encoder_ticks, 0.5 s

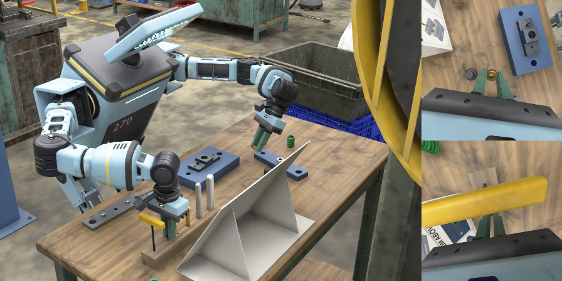R joints 125 52 -97 82 -86 88 -58, 578 -372 61, 0 0 -100, -100 5 0, 9. L joints 120 27 -83 70 116 -90 -76, 575 109 119, -24 -41 -88, -87 50 0, 22. Torso joints 379. Base. Camera 1330 -1248 940, -51 73 -46, 82 57 -1
3467,2643,943,2978,1070,3047,1390,9,3411,2359,1102,2844,3363,1021,1187,22,379,0,0,2048

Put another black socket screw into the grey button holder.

3517,2637,970,2977,1091,3117,1398,0,3411,2359,1102,2845,3363,1021,1188,0,379,0,0,2048
